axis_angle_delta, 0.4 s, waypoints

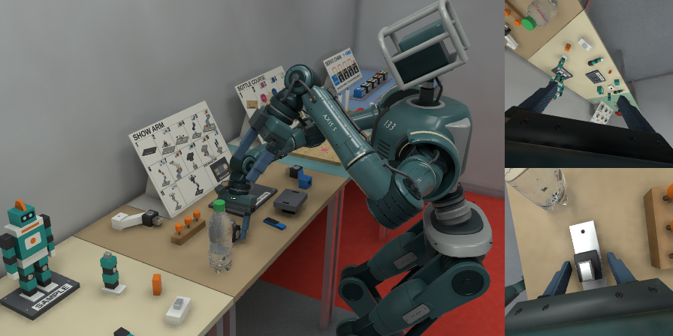R 549 117 28, 9 33 -94, 96 -28 0, 65. L 441 442 405, 52 24 -82, -42 91 0, 110. Base. Camera 245 1434 861, 16 -89 -42, -98 -18 0

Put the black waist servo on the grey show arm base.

right position: 0.0 0.0 0.0; rotation: 0.13 -0.88 0.47 0.3; gripper: 1.6
base: 0.0 0.0 0.0
